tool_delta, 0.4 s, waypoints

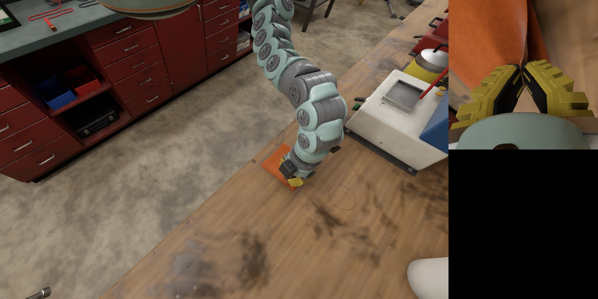R 188 488 215, 0 100 -1, 51 -1 -86, 0. Camera 522, 0 85 52, 100 0 0

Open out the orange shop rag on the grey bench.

R501497495502501504499
